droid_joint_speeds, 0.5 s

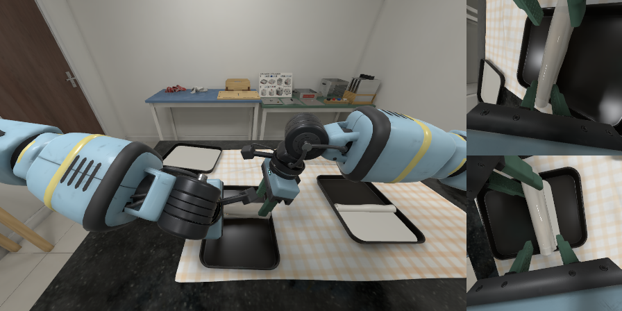R joints 127 35 -91 109 -80 76 -17, 477 -74 64, 4 27 -96, 100 1 4, 47. L joints 137 23 -106 127 61 -76 19, 472 37 44, 57 -11 -81, -82 -1 -58, 26. Torso joints 379. Base. Head 0 35. Camera 212 0 399, 82 0 -57, 0 -100 0

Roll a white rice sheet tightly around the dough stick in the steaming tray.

[0.05, 0.11, -0.08, 0.49, -0.68, -0.17, 0.41, 0.57, 0.00, 0.00, 0.00, 0.00, 0.00, 0.00, 0.00, 0.77, 0.000, 0.000, 0.000, 0.000, 0.00, 0.00]
